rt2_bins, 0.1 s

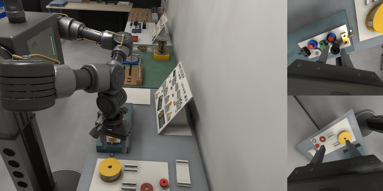R 485 -301 1113, 0 0 -100, -97 24 0, 66. L 406 -27 961, 0 0 -100, -50 -87 0, 37. Camera 613 -855 1705, -5 84 -54, 100 8 4

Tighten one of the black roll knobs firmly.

0 128 128 128 128 128 128 101 128 128 128 128 128 128 172
